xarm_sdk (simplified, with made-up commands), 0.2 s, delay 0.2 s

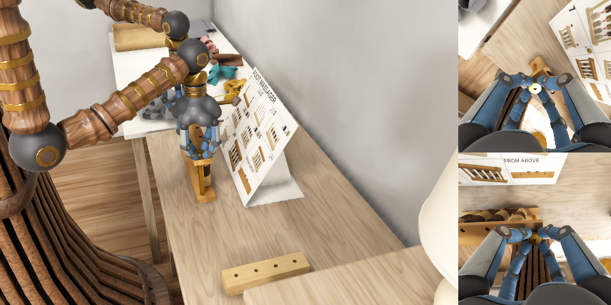R 432 -61 179, 0 -1 -100, -75 -66 1, 24, tips 0 -22 179, 22 0 179, 1 22 179, -22 0 179. L 435 201 179, 0 1 -100, 100 8 0, 24, tips 0 21 179, 19 2 177, 1 -23 179, -24 -1 180. Base. Camera 256 -1028 836, 22 80 -56, 96 -27 -2
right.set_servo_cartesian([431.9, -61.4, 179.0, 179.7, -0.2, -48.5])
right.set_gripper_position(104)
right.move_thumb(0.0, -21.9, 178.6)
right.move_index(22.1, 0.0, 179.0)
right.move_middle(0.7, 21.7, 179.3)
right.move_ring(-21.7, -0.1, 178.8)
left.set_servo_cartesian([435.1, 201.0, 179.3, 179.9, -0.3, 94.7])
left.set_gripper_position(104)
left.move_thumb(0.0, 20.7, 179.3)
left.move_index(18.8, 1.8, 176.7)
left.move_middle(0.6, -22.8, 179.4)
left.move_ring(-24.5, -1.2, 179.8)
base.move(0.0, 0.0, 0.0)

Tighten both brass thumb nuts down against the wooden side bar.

right.set_servo_cartesian([432.5, -60.2, 180.6, 179.8, -0.1, -48.0])
right.set_gripper_position(45)
right.move_thumb(0.0, -21.0, 178.1)
right.move_index(19.8, 0.0, 177.6)
right.move_middle(0.8, 19.7, 178.3)
right.move_ring(-20.0, -0.1, 177.8)
left.set_servo_cartesian([433.0, 199.1, 180.0, 180.0, 0.1, 95.2])
left.set_gripper_position(44)
left.move_thumb(0.0, 19.3, 178.8)
left.move_index(17.8, 2.0, 176.1)
left.move_middle(0.1, -21.3, 178.4)
left.move_ring(-23.0, -1.2, 178.8)
base.move(0.0, 0.1, 0.0)
